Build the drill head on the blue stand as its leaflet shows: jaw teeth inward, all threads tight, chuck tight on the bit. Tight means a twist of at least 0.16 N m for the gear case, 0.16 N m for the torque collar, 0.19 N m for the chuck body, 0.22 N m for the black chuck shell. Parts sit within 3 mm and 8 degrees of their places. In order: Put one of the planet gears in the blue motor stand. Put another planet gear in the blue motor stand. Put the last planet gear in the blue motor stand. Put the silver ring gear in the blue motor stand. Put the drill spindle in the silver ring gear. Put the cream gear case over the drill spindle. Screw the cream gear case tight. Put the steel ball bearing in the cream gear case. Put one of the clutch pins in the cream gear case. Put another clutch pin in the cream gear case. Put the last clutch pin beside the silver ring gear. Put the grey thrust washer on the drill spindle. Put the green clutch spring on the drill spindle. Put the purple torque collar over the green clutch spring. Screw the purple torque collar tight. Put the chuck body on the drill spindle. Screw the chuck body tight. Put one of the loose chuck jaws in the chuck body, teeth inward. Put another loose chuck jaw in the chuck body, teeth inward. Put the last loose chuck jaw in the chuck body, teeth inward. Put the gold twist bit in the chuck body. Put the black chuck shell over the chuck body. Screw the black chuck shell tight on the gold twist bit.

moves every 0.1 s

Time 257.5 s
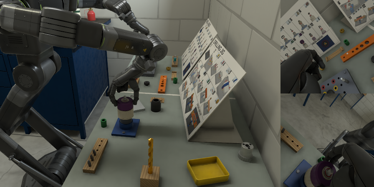C527 R483606441500600500400500504052t515511624i524579625m507579625r491540561l479539556e445534411 L500592571500600499401500513033t515486608i516420609m506456574r490459566l478460560e436540643

R499499500500533500500r500500497l500500498e491502489
R499499499500544499500
R499499499500551499500i499492499r500501497l500501498
R499499499500555499500e472501471
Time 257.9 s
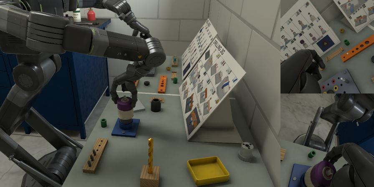C527 R483606441500600499418500558052t514511624i524578625m507579625r491540558l479540553e440535405 L500592571500600499401500513033t515486608i516420609m506456574r490459566l478460560e436540643

R499499499501551500500
R499499499501534500500r499501499l500501498
hold
hold
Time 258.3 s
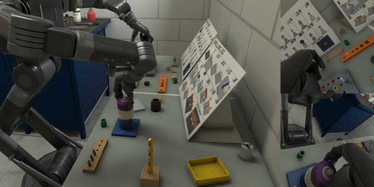C527 R483606441500600500447500585052t514511624i524578625m507579625r490541557l478541551e432535398 L500592571500600499401500513033t515486608i516420609m506456574r490459566l478460560e436540644

Rt503515499r500501499l500501499
hold
R499499499500504500500t503523497i499487498m499487497r500501500
R499499499500511500500t504528495i498485497m499485496
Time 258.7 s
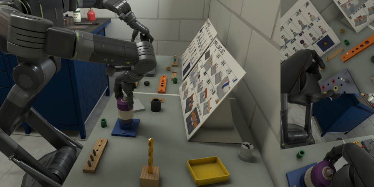C527 R483606441500600500449500586051t514512624i524578625m506579625r490542556l478542551e431535397 L500592571500600499401500513033t515486608i516420609m506456574r490459566l478460560e436540643

R499499499500517500500t504529495i498484498m500484496r500501500
R499499499500520499500m500484496
R499499498500520500500e484497489
R499499498500520500500
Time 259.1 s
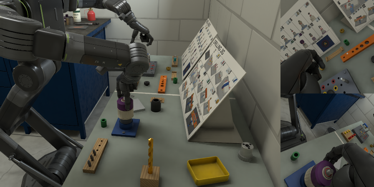C527 R484606441500600500472500596051t515512624i524578626m506579626r490543556l478542551e426535394 L500592571500600499401500513033t515486608i516420609m506456574r490459566l478460560e436540643

R499499498500519500500
R499499499500519499500
R499499499500519499500
R499499498500520500500e486495492
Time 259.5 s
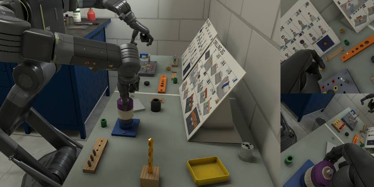C527 R484606441500600500496500600051t514512624i524578626m506579626r490543556l478542551e421535390 L500592571500600499401500513033t515486608i516420609m506456574r490459566l478460560e436540643

R499499498500520500500
R499499498500520500500
R499499498500517500500
R499499498500513500500
